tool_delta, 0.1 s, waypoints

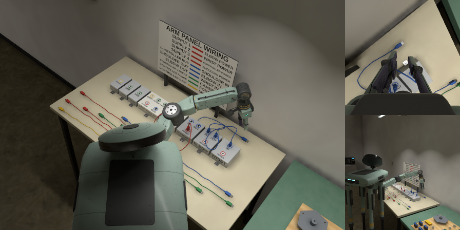R 468 1435 1236, 22 98 -3, 23 -8 -97, 28. Base. Camera 1586, 4 74 67, 100 -6 0

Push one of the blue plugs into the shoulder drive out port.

R514496530487504559500 B499499500
